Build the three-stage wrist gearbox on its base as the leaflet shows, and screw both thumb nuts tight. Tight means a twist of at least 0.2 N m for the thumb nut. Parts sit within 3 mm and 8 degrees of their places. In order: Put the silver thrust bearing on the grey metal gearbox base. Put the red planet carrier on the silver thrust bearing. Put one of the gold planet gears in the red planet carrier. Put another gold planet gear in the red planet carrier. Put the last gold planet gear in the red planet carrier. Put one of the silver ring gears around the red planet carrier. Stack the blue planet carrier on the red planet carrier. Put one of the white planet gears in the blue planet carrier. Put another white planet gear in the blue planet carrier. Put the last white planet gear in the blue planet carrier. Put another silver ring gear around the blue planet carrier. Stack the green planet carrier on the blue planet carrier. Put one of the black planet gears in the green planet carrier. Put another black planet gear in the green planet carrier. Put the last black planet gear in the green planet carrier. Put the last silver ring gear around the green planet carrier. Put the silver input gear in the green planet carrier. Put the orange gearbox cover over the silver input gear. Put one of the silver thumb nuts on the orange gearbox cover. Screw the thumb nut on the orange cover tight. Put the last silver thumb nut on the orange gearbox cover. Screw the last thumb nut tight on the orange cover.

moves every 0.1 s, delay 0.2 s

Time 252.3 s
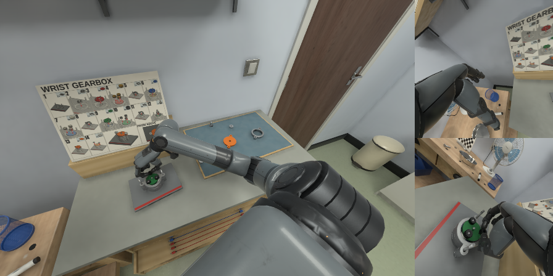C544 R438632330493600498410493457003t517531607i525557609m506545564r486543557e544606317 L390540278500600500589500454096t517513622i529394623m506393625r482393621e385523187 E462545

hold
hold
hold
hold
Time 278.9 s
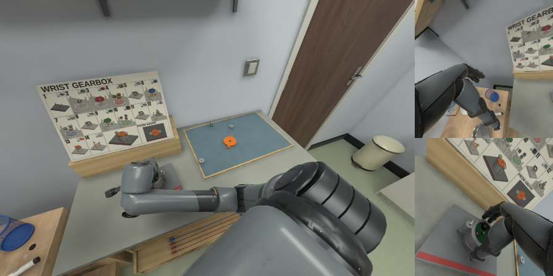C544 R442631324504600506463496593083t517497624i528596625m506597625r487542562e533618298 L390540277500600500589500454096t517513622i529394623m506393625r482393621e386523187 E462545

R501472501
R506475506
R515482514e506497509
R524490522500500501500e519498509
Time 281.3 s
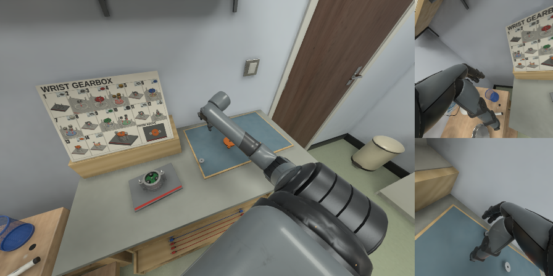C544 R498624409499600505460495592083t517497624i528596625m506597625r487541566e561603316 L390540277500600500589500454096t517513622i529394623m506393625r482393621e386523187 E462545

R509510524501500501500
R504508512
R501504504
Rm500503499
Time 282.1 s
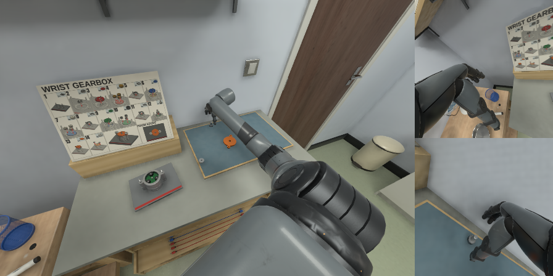C544 R504628425498600507460493591081t517497624i528596625m506594625r487541566e557598322 L390540278500600500589500454096t517513622i529394623m506393625r482393621e386523187 E462545

R499507502t500510500i499488500m500488500
R498507501t500511500i499488500m500488500
R499505499t500510500i499488500m500488500
R499504498t500510500i499488500m500488500
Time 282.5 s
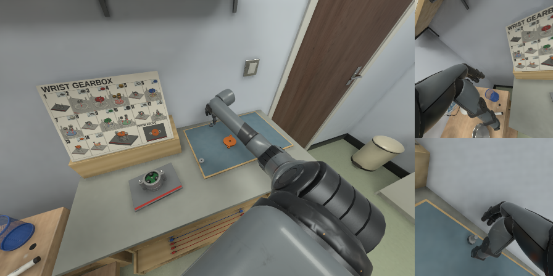C544 R504629426498600507460493591065t517504624i527586625m506585625r487541566e557598322 L390540278500600500589500454096t517513622i529394623m506393625r482393621e386523187 E462545

R500508499t500510500i499493500m500495500
R500514500t500510500i500495500m500495500
R500517500t500500499i500498500
R500515500t501508498i499492499m500492498r500500499
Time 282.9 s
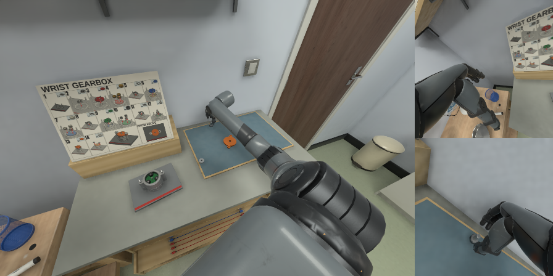C544 R504632426498600506460494591040t517516624i526573625m506572625r487541566e556599322 L390540278500600500589500454096t517513622i529394623m506393625r482393621e386523187 E462545

R500509500t500503500i500498500m500499500r500500501
Rt500508499i500497499m500497499r500500499
R500500499t501515497i500494498m500495498r500500497
Rt500499500i500501500m500501500r500500501
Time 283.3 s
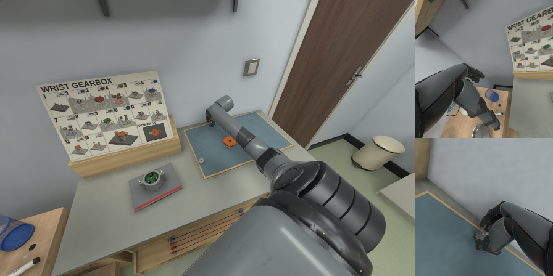C545 R504638425498600506460494591027t517523623i525567624m506567624r487541566e556600320 L390540277500600500589500454096t517513622i529394623m506393625r482393621e386523186 E462545

Rt500496501i500503501m500504501
Rt499497502i500500502m500498502r500500502
Rm500497501
Rt500504500i500495500m500495500
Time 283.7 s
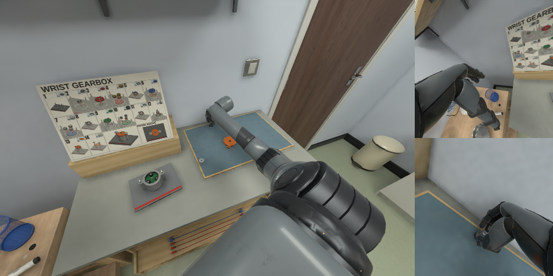C544 R504638425498600506460494591023t517527623i525567624m506567624r487540566e556600321 L390540277500600500589500454096t517513622i529394623m506393625r482393621e386523187 E462545

Rt500505500i499493500m500495500
Ri499494500m500495500
Rt500503500i499494500m500495500
Rt500504500i499493499m500495499
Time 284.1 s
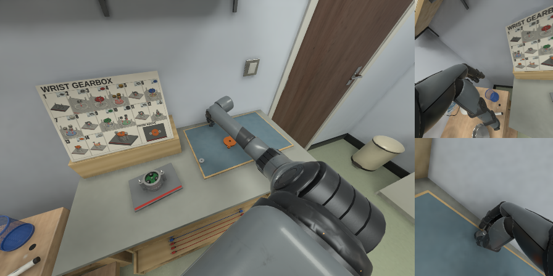C544 R504638425498600506460494591017t517529623i525563625m506563625r487541567e556600321 L390540277500600500589500454096t517513622i529394623m506393625r482393621e386523187 E462545

Rt500504500i499493499m500495500
Rt500504500m500495500
Rt500499500i500500499m500495500
Rt501505498i500498499m500499498
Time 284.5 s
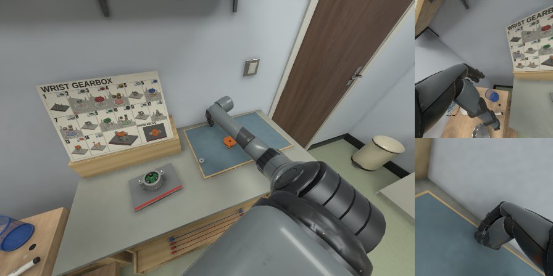C544 R504638425498600506460494591006t517533624i524555625m506557624r487541567e556600321 L390540277500600500589500454096t517513622i529394623m506393625r482393621e386523187 E462545

Rt501512496i500496498m500497497r500500497
Ri500495499
Rm500496498r500500497
Rt501509497r500500497
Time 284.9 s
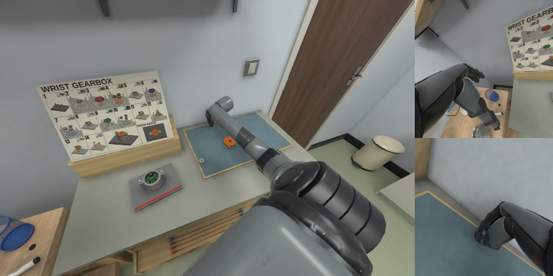C544 R504638425498600506460494591004t517534623i524554624m506555624r487541566e556600321 L390540277500600500589500454096t517513622i529394623m506393625r482393621e386523187 E462545

R500495500r500500497
R499488499
R496481493r500500497
R490478484
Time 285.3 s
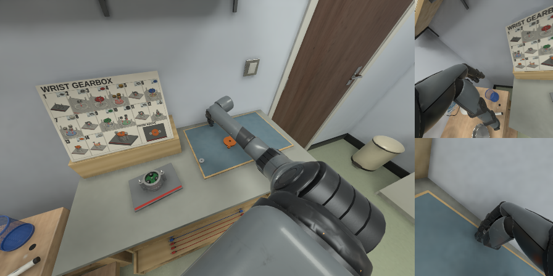C544 R504638425498600506460494591002t517536623i524554625m506556624r487541562e556600321 L390540277500600500589500454096t517513622i529394623m506393625r482393621e386523187 E462545

R483480473
R477483464i500495498m500495498r500501498e507508489
R474487459t501511497i500494497m500494497
R473490457t501512496i499493497m500493497r500501498
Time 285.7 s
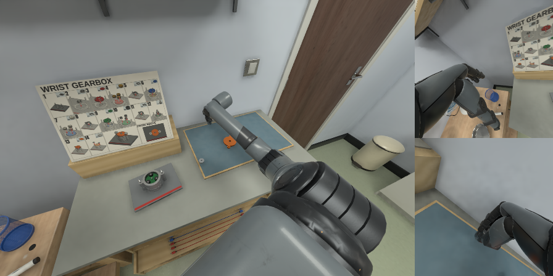C545 R500629419498600506460493591002t517536623i524554625m506556624r487541559e558601319 L390540277500600500589500454096t517513622i529394623m506393625r482393621e385523187 E462545

R473492457t501513496r500501499
R472492457r500501499
R472493457
R472492457
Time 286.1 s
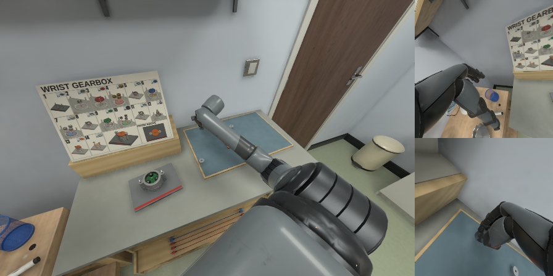C544 R488625400498600507460493591002t517536623i524553624m506556624r487542557e559606313 L390540277500600500589500454096t517513622i529394623m506393625r482393621e386523187 E462545

R472492457
R473492457
R473492457
R472492457
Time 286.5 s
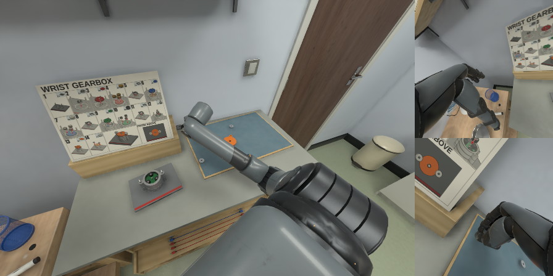C544 R476621381498600507460493591001t517536623i524553624m506556624r486543557e556610308 L390540277500600500589500454096t517513622i529394623m506393625r482393621e386523187 E462545

R473492457e484505498
R473492457e483504499
R473492458
R473492458
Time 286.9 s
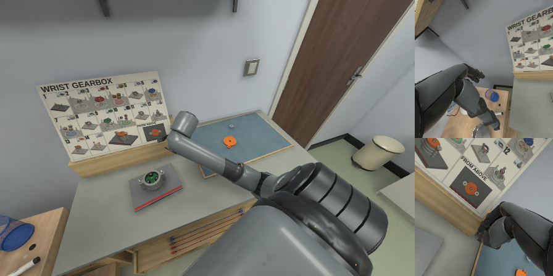C544 R465618362498600507460493591001t517536623i524553624m506556624r486543557e550613306 L390540277500600500589500454096t517513622i529394623m506393625r482393621e386523187 E462545

R473492457
R473492457
R474495459
R476500462
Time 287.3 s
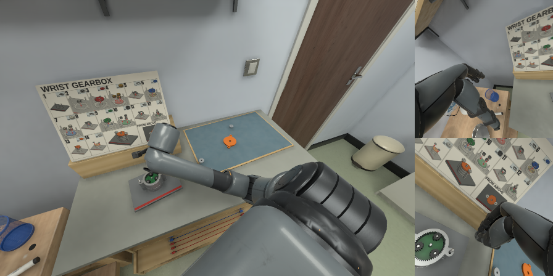C544 R453614343498600507460493591001t517536623i524553624m506556624r486543557e540615304 L390540277500600500589500454096t517513622i529394623m506393625r482393621e386523187 E462545

R481507470
R488514481e496501495
R495518491
R499520498t501510497i500495498
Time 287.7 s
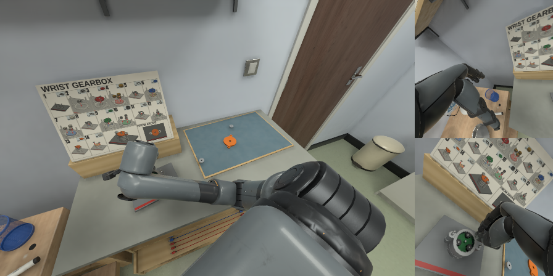C544 R443615326498600507460493591001t517536623i524553624m506556624r486543557e530616300 L390540278500600500589500454096t517513622i529394623m506393625r482393621e386523187 E462545

R500516500t501508498i500496499m500494498
R500508500
Rm500495497
hold
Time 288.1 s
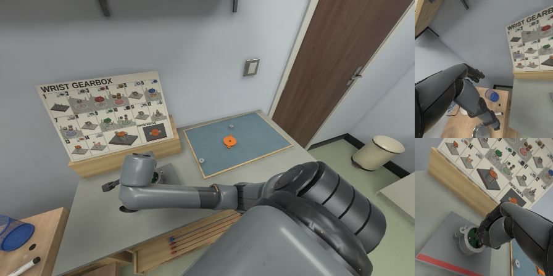C545 R441623324499600506459494591002t517536623i524553624m506556624r486543557e533617298 L390540277500600500589500454096t517513622i529394623m506393625r482393621e385523187 E462545

hold
hold
R500501500
R500503500
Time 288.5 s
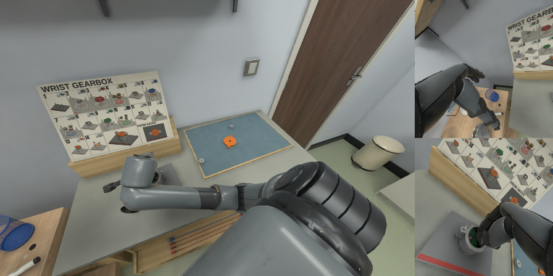C544 R441623324498600506459494591002t517536623i524553624m506556624r486543557e533618298 L390540277500600500589500454096t517513622i529394623m506393625r482393621e386523187 E462545

R500503500
R500502500
R500502500
R501503500
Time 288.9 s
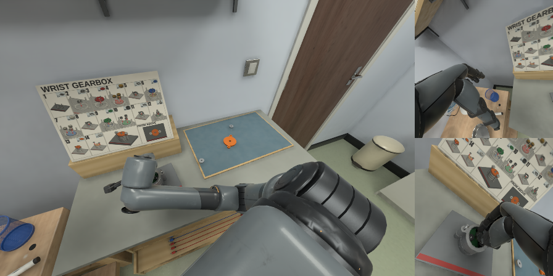C544 R441624324498600506459494591002t517536623i524553624m506556624r486543557e533618298 L390540277500600500589500454096t517513622i529394623m506393625r482393621e386523187 E462545

R501504500
R500505500t500509497i500495498
R500499500t500512496i500494497m500494497
R501499500
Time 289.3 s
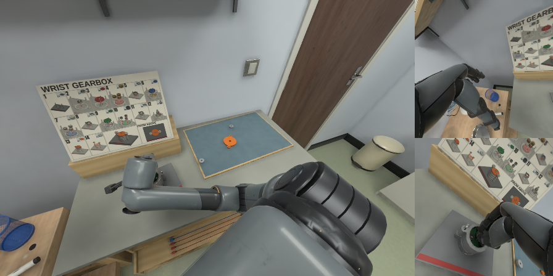C544 R441625324498600507459493591002t517536623i524553624m506556624r486543557e534618298 L390540278500600500589500454096t517513622i529394623m506393625r482393621e386523187 E462545

hold
Rt501511496
hold
hold
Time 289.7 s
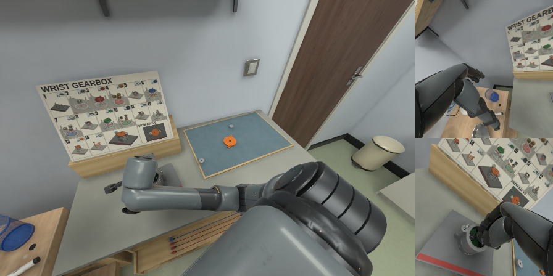C545 R441625324498600506459494591001t517536623i524553624m506556624r486543557e534618298 L390540277500600500589500454096t517513622i529394623m506393625r482393621e386523186 E462545

Rt501508498i500496499m500495498
hold
hold
R500500501
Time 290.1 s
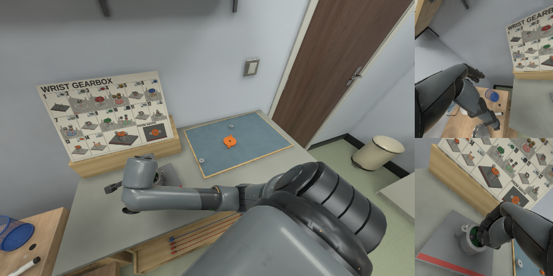C544 R441625324498600506459494591002t517536623i524553624m506556624r486543557e534618298 L390540277500600500589500454096t517513622i529394623m506393625r482393621e386523187 E462545

hold
hold
R501501500
hold
R501500499t500509497
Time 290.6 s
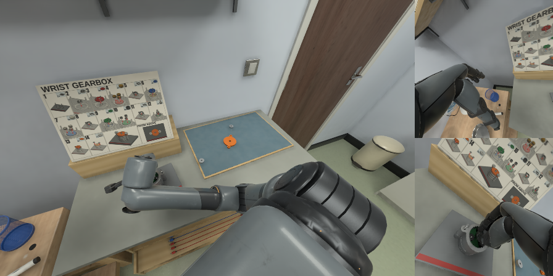C544 R441625324498600506459494591002t517536623i524553624m506556624r486543557e534618298 L390540277500600500589500454096t517513622i529394623m506393625r482393621e386523187 E462545

R501501498t500511497i500495498m500494498
R500501498t500508497m500495498
R498500499t501509497
Rt501510496m500494497
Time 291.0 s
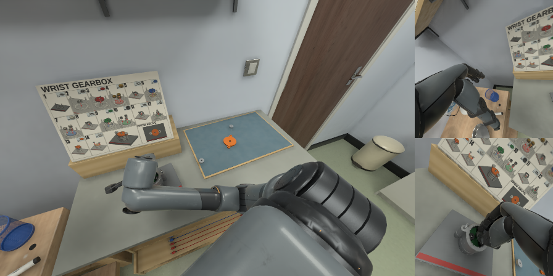C544 R442625324498600506459493591002t517536623i524553624m506556624r486543557e534618298 L390540277500600500589500454096t517513622i529394623m506393625r482393621e386523187 E462545

R498501501t501508498i500496499m500495498
hold
R501500502
Rt500509497
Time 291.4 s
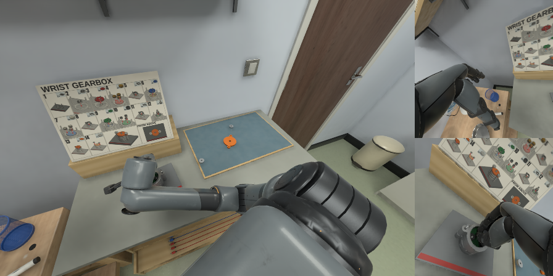C544 R441625324498600506459494591002t517536623i524553624m506556624r486543557e533618298 L390540277500600500589500454096t517513622i529394623m506393625r482393621e386523187 E462545

hold
hold
R500499500
R500498501
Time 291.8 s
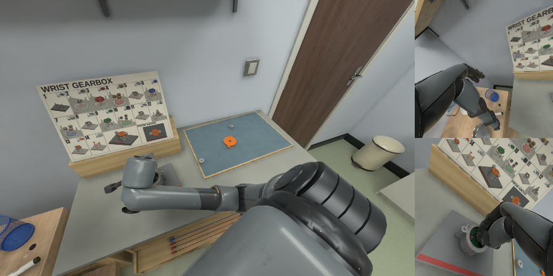C544 R441625324498600506459494591002t517536623i524553625m506556624r486543557e534618298 L390540278500600500589500454096t517513622i529394623m506393625r482393621e386523187 E462545

hold
hold
hold
hold
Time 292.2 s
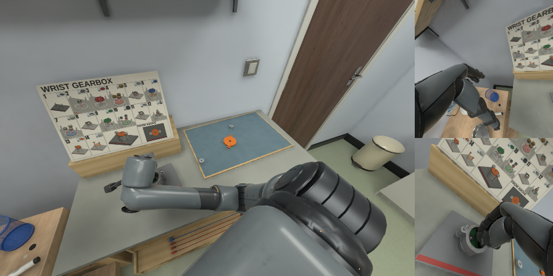C544 R441624324498600506459494591002t517536623i524553625m506556624r486543557e533618298 L390540277500600500589500454096t517513622i529394623m506393625r482393621e386523187 E462545

R501500499
hold
R501501499
R500501499
